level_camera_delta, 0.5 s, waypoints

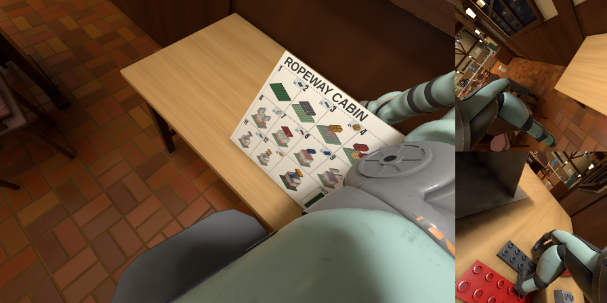R 420 574 394, 1 100 0, -72 1 70, 27, tips 14 12 91, 13 66 91, 5 36 62. L -190 99 253, 0 100 0, 49 0 -87, 81, tips 13 10 103, 18 -89 104, 3 -90 105. Base. Head -30 55. Camera 1278, 9 90 42, 99 -10 0

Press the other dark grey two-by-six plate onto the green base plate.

R492501507500500500501t499500500i500500500m500500500 L500500500 B500500500 E501500
